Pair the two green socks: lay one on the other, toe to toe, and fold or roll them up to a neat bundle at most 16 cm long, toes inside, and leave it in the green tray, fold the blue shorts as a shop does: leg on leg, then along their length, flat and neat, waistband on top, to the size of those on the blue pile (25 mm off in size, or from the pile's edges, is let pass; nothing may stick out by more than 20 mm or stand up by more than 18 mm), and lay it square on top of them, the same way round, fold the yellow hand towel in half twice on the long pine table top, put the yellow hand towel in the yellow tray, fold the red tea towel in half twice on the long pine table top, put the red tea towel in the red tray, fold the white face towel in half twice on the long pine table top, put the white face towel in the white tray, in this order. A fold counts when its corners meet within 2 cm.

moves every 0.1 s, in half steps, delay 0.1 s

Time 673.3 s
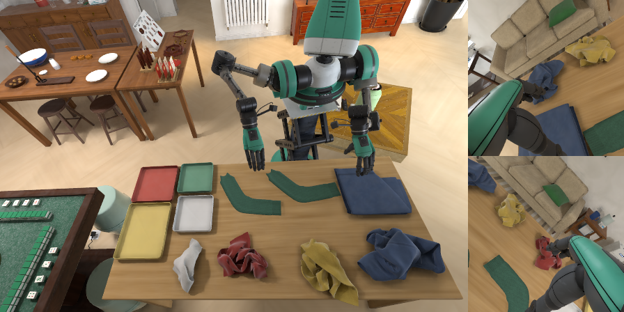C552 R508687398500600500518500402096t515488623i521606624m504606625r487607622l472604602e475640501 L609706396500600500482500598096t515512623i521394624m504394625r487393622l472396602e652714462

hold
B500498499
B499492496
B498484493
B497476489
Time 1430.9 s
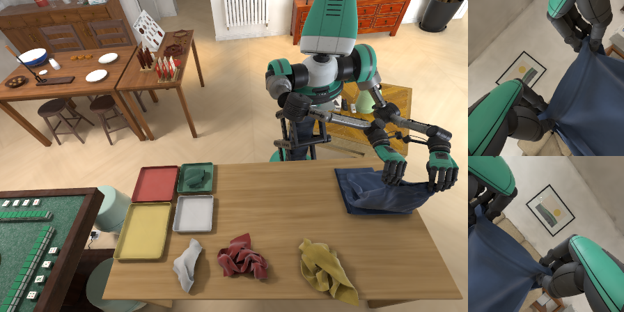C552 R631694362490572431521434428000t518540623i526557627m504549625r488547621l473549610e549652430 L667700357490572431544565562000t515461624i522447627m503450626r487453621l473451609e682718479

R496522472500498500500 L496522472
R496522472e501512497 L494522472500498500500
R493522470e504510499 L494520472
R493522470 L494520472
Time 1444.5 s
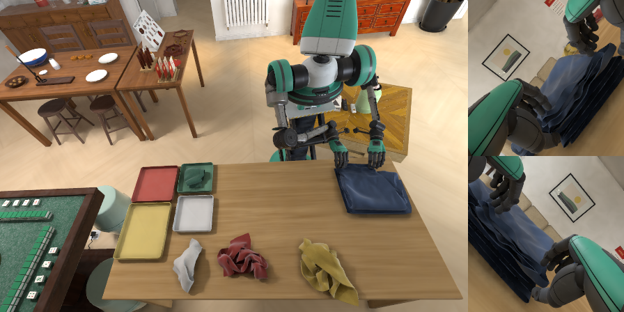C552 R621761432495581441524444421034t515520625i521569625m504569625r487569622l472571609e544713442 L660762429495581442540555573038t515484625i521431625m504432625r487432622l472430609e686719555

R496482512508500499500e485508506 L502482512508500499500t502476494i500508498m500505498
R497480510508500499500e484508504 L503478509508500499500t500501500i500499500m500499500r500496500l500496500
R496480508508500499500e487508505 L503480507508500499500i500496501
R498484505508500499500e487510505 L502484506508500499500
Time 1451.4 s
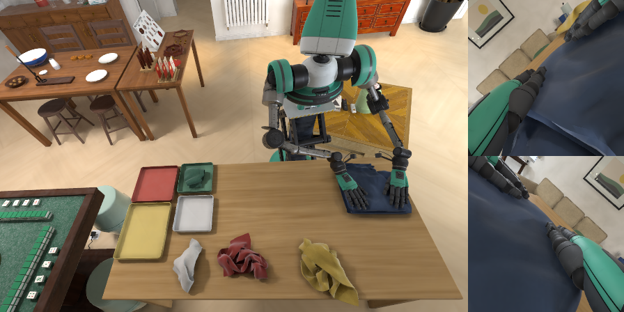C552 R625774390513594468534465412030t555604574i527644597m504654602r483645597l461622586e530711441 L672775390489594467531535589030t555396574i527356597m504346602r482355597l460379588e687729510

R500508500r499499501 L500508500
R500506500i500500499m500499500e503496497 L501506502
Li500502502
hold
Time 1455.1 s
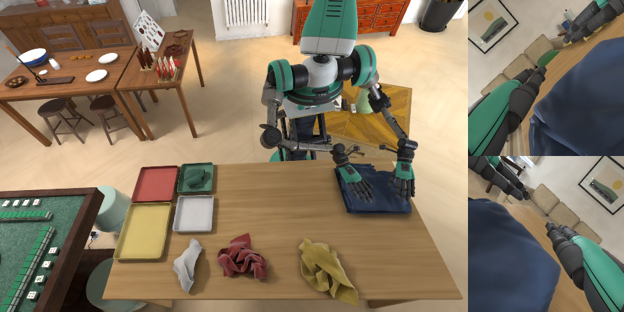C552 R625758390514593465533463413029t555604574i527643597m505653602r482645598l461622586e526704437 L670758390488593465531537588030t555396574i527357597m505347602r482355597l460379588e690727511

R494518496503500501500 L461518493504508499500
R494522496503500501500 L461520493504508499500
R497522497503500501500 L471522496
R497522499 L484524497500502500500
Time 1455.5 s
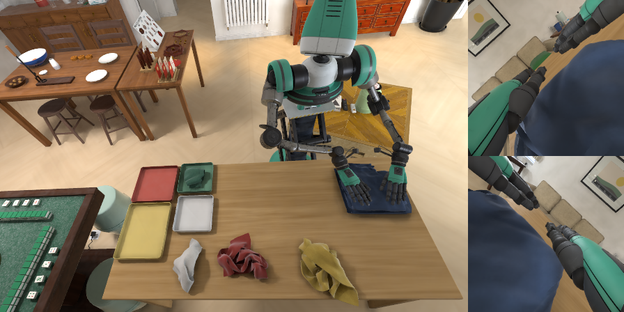C552 R624762389513594467534465413029t555604574i527643597m505653602r482645598l461622586e526705438 L663762389487594468536535587030t555396574i527357597m505347602r482355597l460379588e688729508

R500522500 L494524500
R500524500 L498522501l500498497
R500522500 L498524501l500501501
R500522500e504502500 L498522501l500498497
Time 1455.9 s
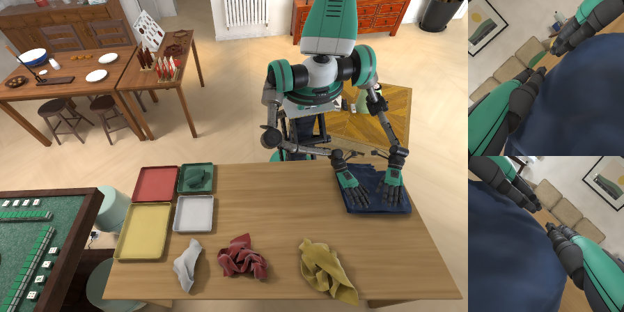C552 R624767389512594468534465412029t555604574i527643597m505653602r482645598l461622586e527707439 L661767388486594468536535586030t555396574i527357597m505347602r482355597l460379588e686730507

R500522500 L500522500
R500520500 L500522500
R498522501 L500520500
R498522501 L500520500
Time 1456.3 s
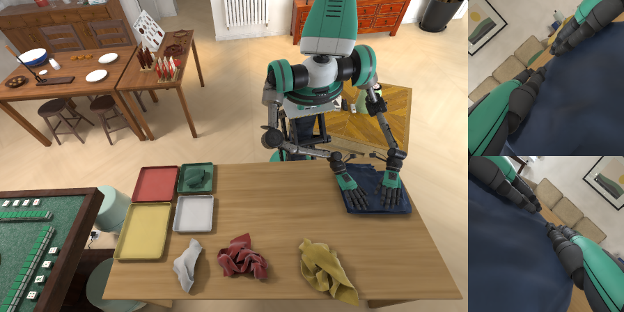C552 R624772389512594468534465412029t555604574i527643597m505653602r482645598l461622586e528708439 L661772388487594468536535586030t555396574i527357597m505347602r482355597l461379588e685730507

R500520500 L498520501
R500520500i499501500 L498520501
R500518500 L500518500
R500516500 L500516500502500499500
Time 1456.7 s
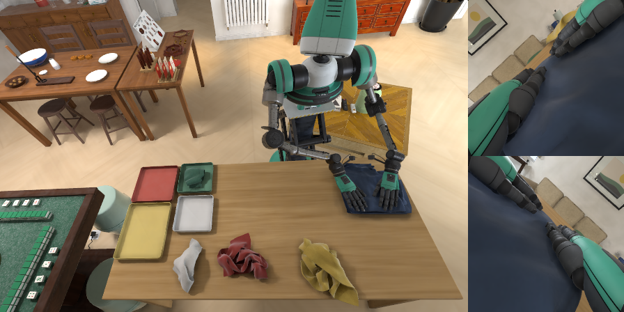C552 R623776389512594468534465413030t555604574i527644596m505653602r482646597l461622586e529711441 L661776388486594467536535586031t555396574i527355595m505346601r482355597l461379588e684731507

R500512500i500499501r500499500 L500514500i500502503l500501500
R498510501 L500512500i500503505m500501501l499498496
Rr500497502 L501510502i500504506m500501502l500500499
Ri500498501m499500501 Li500505507l499496493
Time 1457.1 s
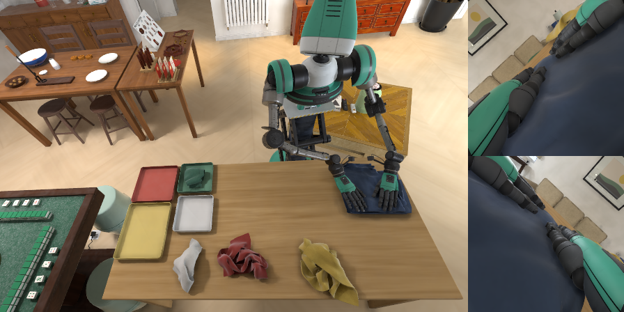C552 R624778389513593467534465413030t555604574i526645596m505654601r483647595l461622586e530712441 L661778388486593467536536586032t555396574i527353592m505346601r482355597l461379588e683731506

Rr499497504 Li500505506m500502502l499497493
Ri501498501m499499502r499497504 Ll498496493
Rm500498502r499497505
Ri501499502m500499501r499496505 Li499502502l500501501
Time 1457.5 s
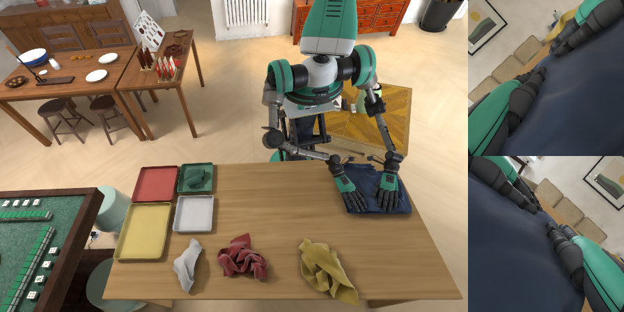C552 R624778389513593467534464413031t555604574i527643596m504655600r483646595l461622586e530712441 L661778388486593467536536586029t555396574i527357598m505347603r482355597l460376582e683731507

Ri500498502 Lt501500500i499502502l500500502
Ri500499502 Li499502502m500499499
Rm500500499 Ll501501502
Rm499500498 Li499502501
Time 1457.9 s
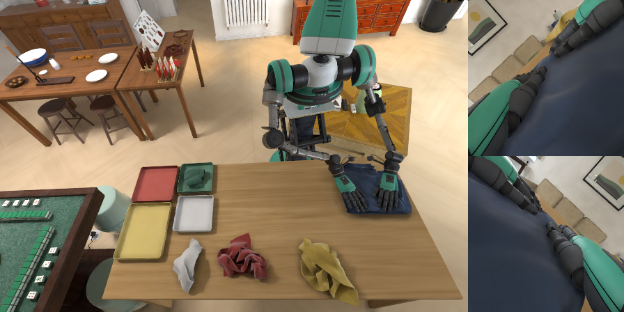C552 R624778389513593467534464413030t555604574i527643597m504654602r483645597l461622586e530712441 L661778388486593467536536586029t556396574i527357598m505347602r482355597l459375583e683731507

Rm499500498 Li499501500l500501501
Rm499501497 Li499500498
Rm500501497r499497503 Li499499497
Rm500501496 Li499499496l500501501
Rm500502494 Li500498495
Rm500502494 Li500497493
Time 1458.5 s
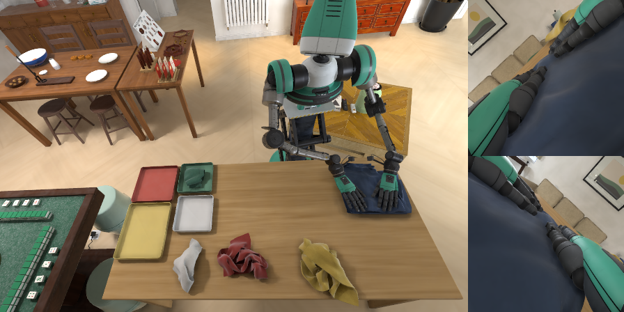C552 R624778389513593467534464413030t555604574i527643597m504655600r483645597l461622586e530712441 L661778388486594468536535586031t556396574i526355595m505346602r482355597l460377585e683731507

R497500499m500500499 L502498499t499500500i500499497
R497494499m500498505 L502490499i500499497
R498480501i500500501r498496504 L502476499i500501501m500501501r500500501
R498468501m500499503e491482488 L500464500i500502504
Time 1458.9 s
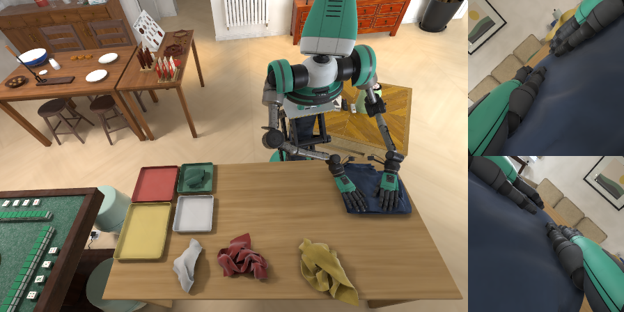C552 R624777389513594467534465413030t555604574i527643597m504655599r482644598l461622586e530711441 L661777388487594468536534587031t555396574i526353590m505346601r482355597l460377585e684731507

R500454500m500499502r499499502 L500454500i500502506
R500446500i499500500m500499501r501502499 L501448502t501500500i500502505
R500444500i500500499r501503497 L501444502i500502504
R498444501 L501446502
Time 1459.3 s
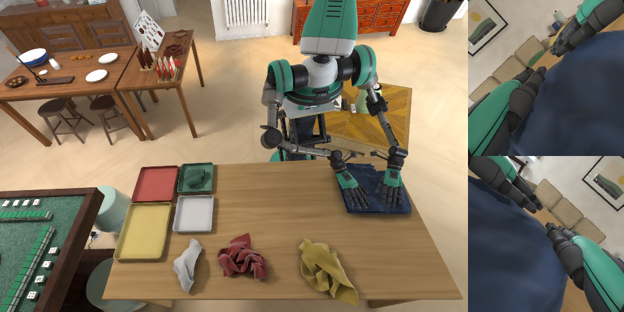C552 R623767389513594468534465413030t555604574i527643598m504653602r481643600l461622586e527708439 L661767388487594468536534587030t556396574i526355595m505347602r482355598l460377585e686730507

R498444505i500500499r501501498e487476488 L504446505498500501500
R495446508500500500500i500499500e486476490 L507446508498498501500
R493446511497500499500i500499500e485478493 L513446512498498501500
R492448514i500503496 L514446514498498501500
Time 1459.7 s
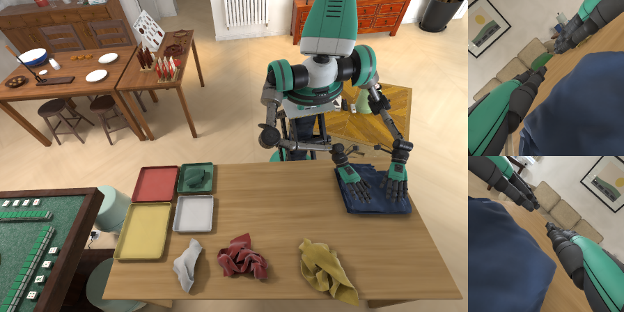C552 R623755390513594467534465413027t555604574i526639602m504653602r482644598l461622586e524703437 L662756390487594467535535587030t556396574i526356597m505347602r482355598l460377585e689728508

R493456515497500499500 L514454514496498501500
R492464514 L513464512498498501500
R495474508 L510476509499498503500
R498484505498500501500 L506484504
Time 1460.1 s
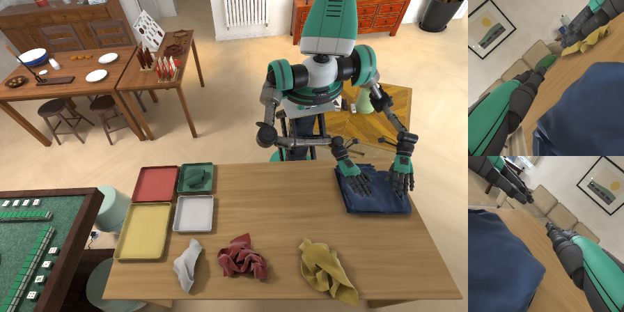C552 R621746393514593466533463413028t555604574i526640601m504653602r483645597l461622586e521700436 L665746392487593465534537586030t556396574i526356597m505347602r482355598l460377585e692726511

R499492503 L503492501
hold
hold
hold
L505500509
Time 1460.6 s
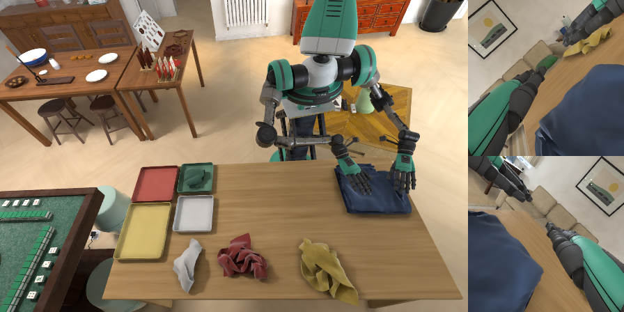C552 R621745394513593465533462414028t555604574i526640601m504653602r483645597l461622586e520700436 L666745393486593465533538586030t556396574i526356597m505347602r482355598l460377585e693726511

L512502521502502499500e504498518
L523504538503502497500
L534506551505504496500
L543510565507506497500
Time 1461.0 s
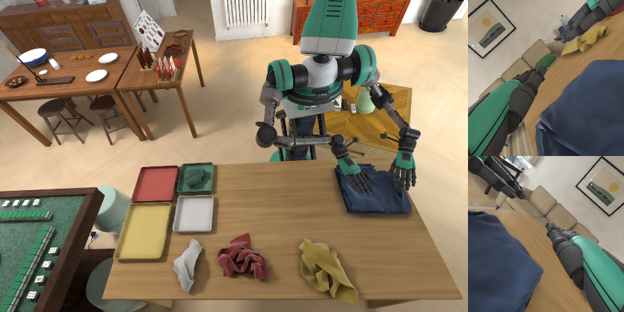C552 R621745393513593465533463414028t555604574i526640601m504653602r483645597l461622586e520700436 L669746398487593466535536587030t556396574i526356597m505347602r482355598l460377585e694725515

L546516572508506499500
L543520569507506497500
L538524563509506497500
L533526554507506497500
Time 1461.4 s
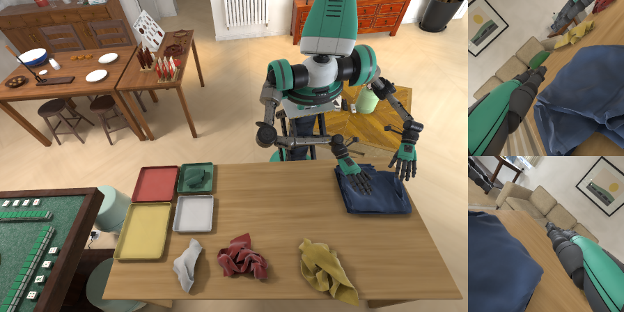C552 R621745394513593465533462414028t555604574i526640601m504653602r483645597l461622586e520700436 L679749413488595471539531587030t556396574i526356597m505347602r482355598l460377585e699719529

L530528546506504498500
L524530540506502498500
L519532534506502498500
L513538529
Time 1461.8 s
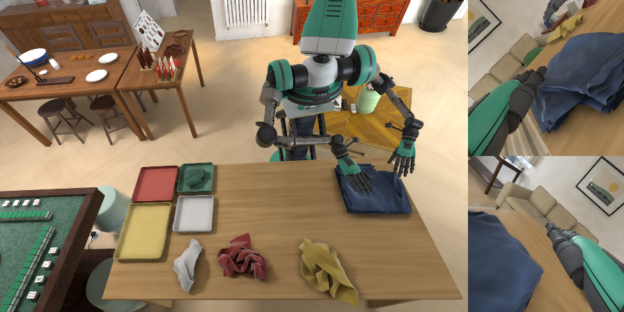C552 R621745394513593465533463414028t555604574i526640601m504653602r483645597l461622586e520700436 L685756423489596476542527587030t556396574i526356597m505347602r482355598l460377585e700715537

L511544524504500499500
L507546519
L504544511
L502538506
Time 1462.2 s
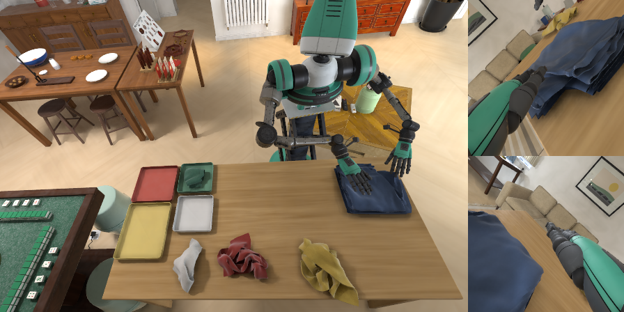C552 R621745394513593465533462414028t555604574i526640601m504653602r483645597l461622586e520700436 L687765428489597478542525587030t556396574i526356597m505347602r482355598l460377585e698716541

L501530502
L500528500
L500526500
L500522500
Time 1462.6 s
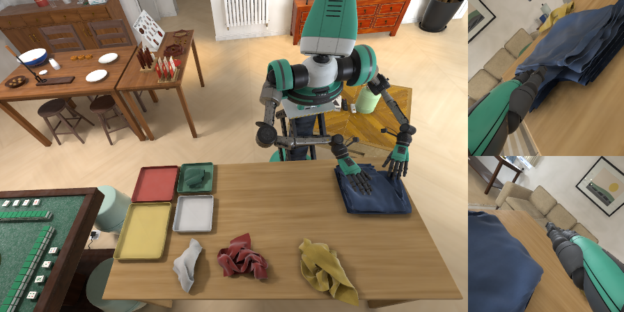C552 R621745394513593465533462414028t555604574i526641601m504653602r483645597l461622586e520700436 L687772428489597478542525587030t556396574i526356597m505347602r482355598l460377585e696718541

L500518500
L500514500
L500508500
L498504501
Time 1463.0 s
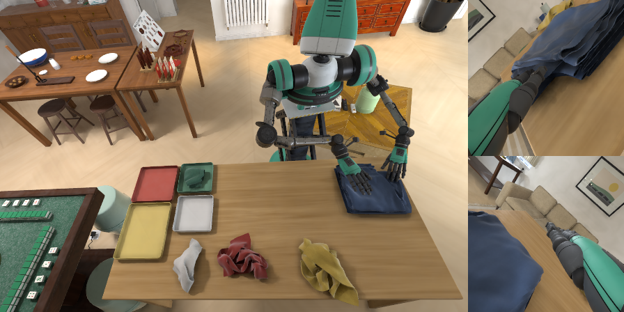C552 R621745394513593465533462414028t555604574i526641601m504653602r483645597l461622586e520700436 L687775428489597478542525587030t556396574i526356596m505347602r482355598l460377585e695720540

L498504501502500499500
Ri500499500 Li501501501
Ri501503496 L500502500
Li501502501r500500499
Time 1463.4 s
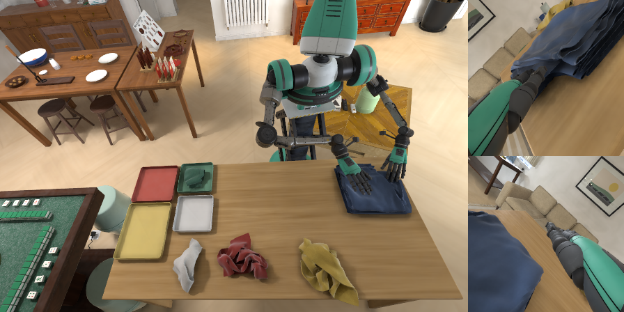C552 R621745394513593465533462414027t555604574i526639602m504653602r483645597l461622586e520700436 L687776428489597478542525587030t556396574i527356596m504347602r482355598l460377585e695720540

Lr500500499
Li500502501r500500498
Ri500503496 Lr500500499
Li500501502r500500498
Ri500499500 Li500502503m499500501r500500497
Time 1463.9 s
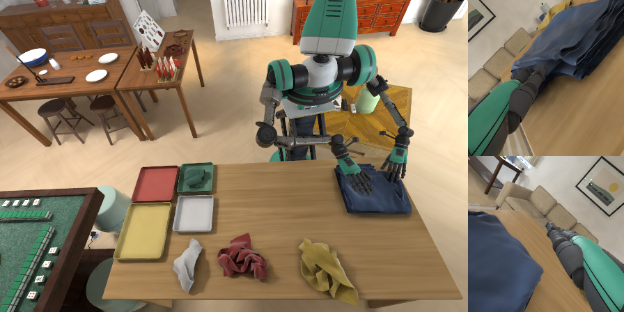C552 R621745394513593465533462414028t555604574i527641601m504653602r483645597l461622586e520700436 L687776428489597477542525587030t556396574i527357596m505347602r483357600l460377585e695720540

Ri500503496 Li500502502
Lr499497493
Li500501502m500501501r499498497
Lr500499500
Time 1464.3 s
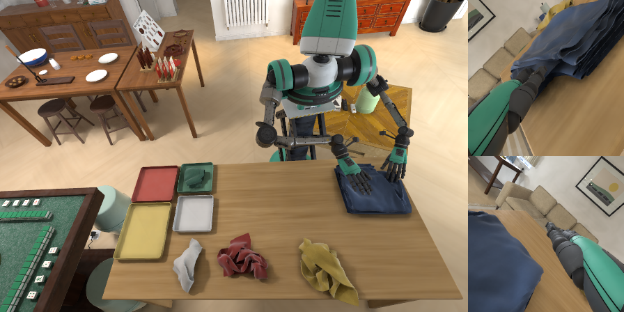C552 R621745394513593465533462414028t555604574i526640601m504653602r483645597l461622586e520700436 L687776428489597478542525587030t556396574i527357596m504346602r482355595l460377585e695720540

Ri500499500 Lr500499501
Ri501503496 Lr500501502
L500498500i500502502r500501502
L500490500m501500499
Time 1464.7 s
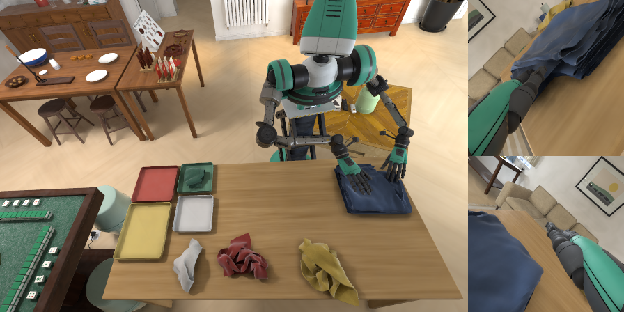C552 R621745394513593465533462414027t555604574i526639602m504653602r483645597l461622586e520700436 L687775428489597477542525587030t556396574i527356597m504347603r482354596l460377585e695720540

L500476500m501500498
Ri500503496 L500464500m501500498
Ri500499500 L499452498i500499499m500500499
Ri500503496 L499446496m500501500
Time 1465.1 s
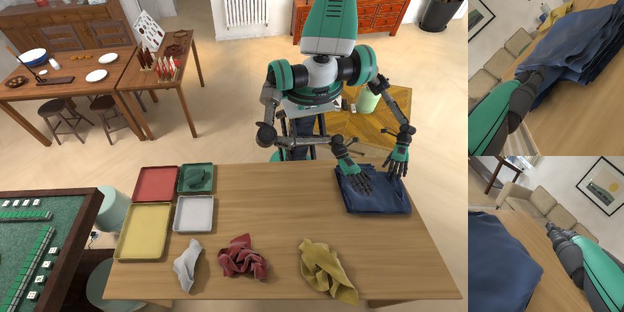C552 R621745394513593465533462414028t555604574i527641600m504653602r483645597l461622586e520700436 L687770428489597478542524587027t556396574i527358599m505350606r482355597l460377585e696718540

Ri500503496 L498444494i500499498m500496495
L495446491500498500500
L490446485498498501500
L486448480498498501500
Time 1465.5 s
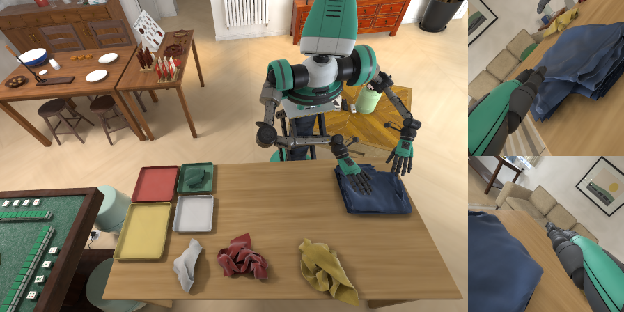C552 R621745394513593465533462414028t555604574i526640601m504653602r483645597l461622586e520700436 L686758426490597478542524588028t556396574i527357597m505350606r482355597l460377585e699715540

L482450475498496501500
L477452472496496501500m500501500
L476458475497496503500
L479466478497496503500m500497496
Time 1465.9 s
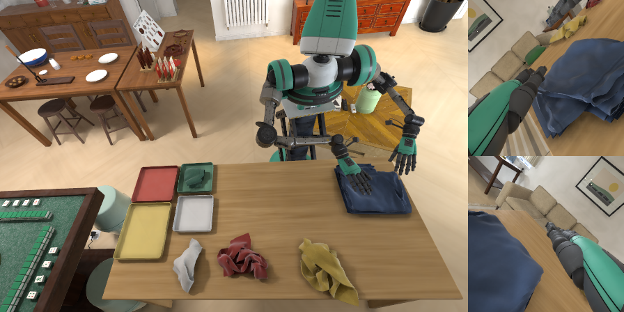C552 R621745394513593465533462414028t555604574i526640601m504653602r483645597l461622586e520700436 L682748421490596476539526588027t556396574i527357597m505351608r482355597l460377585e702714537

L486478484
L490486491498498501500
L494494496
hold
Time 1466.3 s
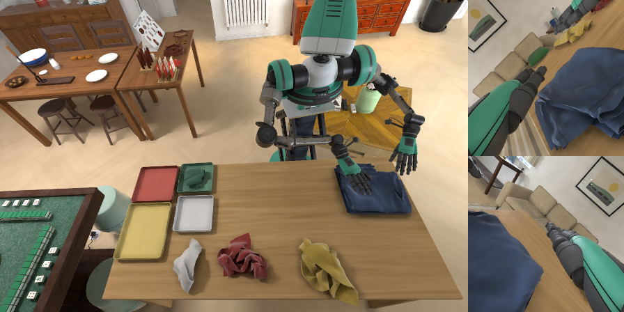C552 R621745394513593465533462414028t555604574i526640601m504653602r483645597l461622586e520700436 L679744418489596474537528589028t556396574i527357597m505350607r482355597l460377585e702714533

hold
hold
L497502510502500499500
L494506519504502499500
L487512535507504495500
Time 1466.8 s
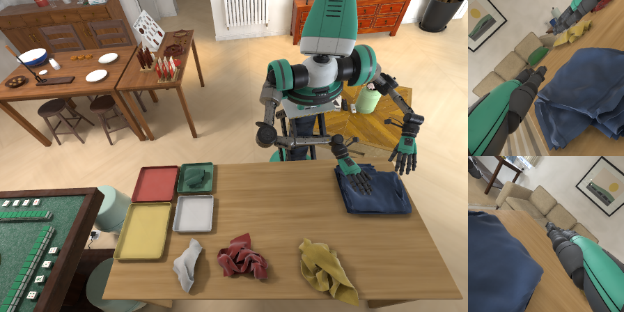C552 R621745394513593465533463414028t555604574i526641601m504653602r483645597l461622586e520700436 L678744419489596475537527589028t556396574i527357597m505350607r482355597l460377585e702714534

L480518550511506494500
L477524564514506493500e491494540
L475528569515508494500
Ri500499500 L475530565515508494500
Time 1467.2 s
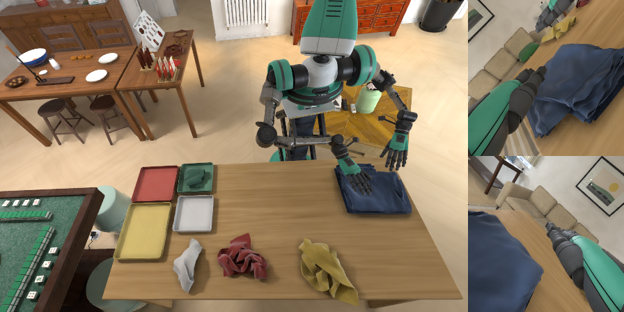C552 R621745394513593465534463414028t555604574i526641601m504653602r483645597l461622586e520700436 L674748431493598483542518589028t556396574i527357597m505350607r482355597l460377585e701713540

Ri500503496 L478532555515506494500
L484532542512506493500
L490532531511506494500
L494530519509506497500
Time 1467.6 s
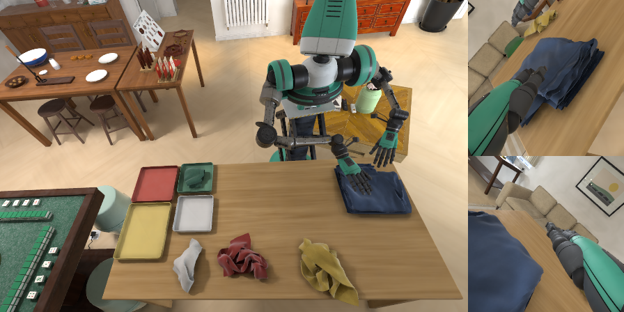C552 R621745394513593465533462414028t555604574i526640601m504653602r483645597l461622586e520700436 L671755442497600493547508588028t556396574i527357597m505350607r482355597l460377585e699711548

Ri501503496 L497530510507504497500
Ri500499500 L500530504507504497500
Ri501503496 L501530504506504498500
L503526501504504499500
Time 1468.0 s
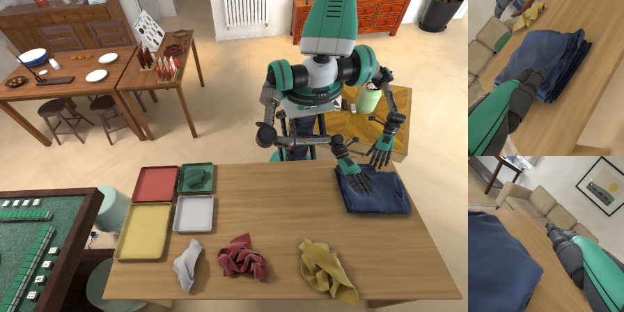C552 R621745394513593465533462414027t555604574i526639602m504653602r483645597l461622586e520700436 L670762444499600499550502587028t556396574i527357597m505350607r482355597l460377585e700710547

L503522501
L503514501
Ri500499500 L501508502499500498500
Ri500503496 L500504500m500496495
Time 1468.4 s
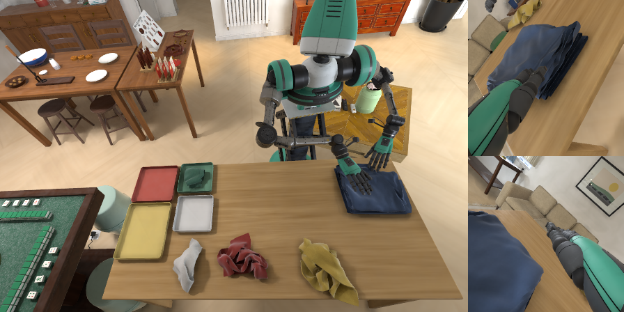C552 R621745394513593465533462414028t555604574i527641600m504653602r483645597l461622586e520700436 L671766444499600500551501586028t556396574i527357597m505350606r482355597l460377585e700711546

L500502500502500499500m499500499
L500500500m499496494
Lm499499497
Ri500499500 Lm500495491
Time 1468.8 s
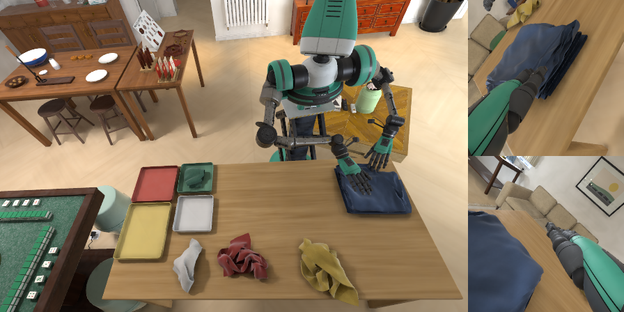C552 R621745394513593465533462414028t555604574i526641600m504653602r483645597l461622586e520700436 L671766444500600500551500586028t556396574i527357597m504349606r482355597l460377585e700711546

Ri500503496 Lm500498495
L501500502m500497492
Lm500499499
L500500506m500499501
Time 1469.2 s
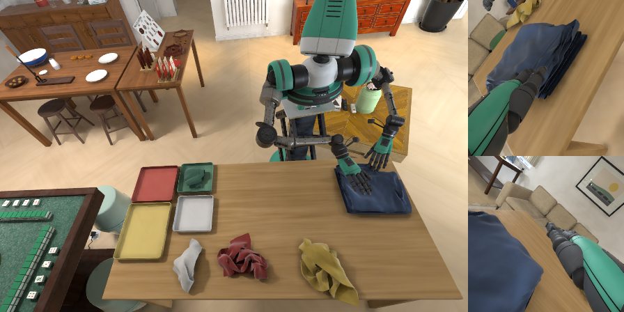C552 R621745394513593465533462414028t555604574i526641601m504653602r483645597l461622586e520700436 L671766445500600500551500586030t556396574i527357597m504346599r482355597l460377585e700711546

L499500509m500499501
Ri500499500 L500500511m500502503
Ri501503497 L500500513
Ri500499500 L501500515
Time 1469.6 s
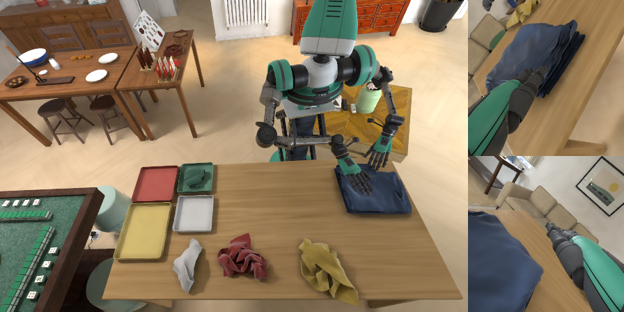C552 R621745394513593465533462414028t555604574i526639602m504653602r483645597l461622586e520700436 L671767446500600500551500586030t556396574i527357597m504346600r482355597l460377585e700710547

Ri501504495 L500500513
L500500513
L500500511
L500500506
